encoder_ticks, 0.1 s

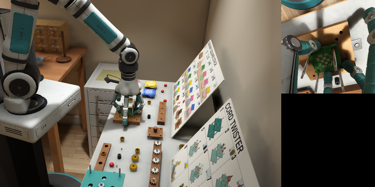R joints -32 7 129 0 43 1, 389 211 34, 0 0 -100, 85 52 0, 55, tips 0 -35 146, 89 -29 145, 21 29 146, -21 29 146, -90 -29 145. Torso joints 539. Base. Camera 748 -686 658, -28 82 -49, 94 34 3
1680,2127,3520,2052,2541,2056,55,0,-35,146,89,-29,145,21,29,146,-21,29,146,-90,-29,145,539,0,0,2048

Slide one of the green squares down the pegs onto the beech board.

1680,2127,3520,2052,2541,2056,57,0,-36,146,89,-29,145,21,30,146,-21,30,146,-89,-28,145,539,0,0,2048
